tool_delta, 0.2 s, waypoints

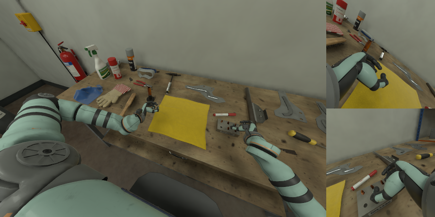R 366 478 312, -30 60 74, 92 -1 38, 25, tips 13 13 90, 13 65 91, 5 37 63. L -34 453 416, 93 20 30, 32 -11 -94, 6, tips 14 -26 91, 15 -52 92, 6 -37 62. Base. Head 22 46. Camera 707, -1 75 66, 100 2 0

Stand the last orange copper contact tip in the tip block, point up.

R507497507501483499501t500500500i500500500m500500500 L500500500500500500499t500500500i500500500m500500499 B500500500
